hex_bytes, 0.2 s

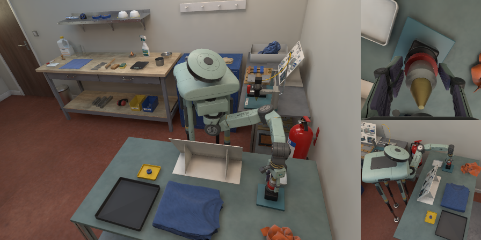R 377 1017 755, 1 100 0, 12 0 -99, 62. Base. Camera 1977, -6 59 80, 99 11 0

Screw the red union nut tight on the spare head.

7FD7FA8078077E82F17B2800800800
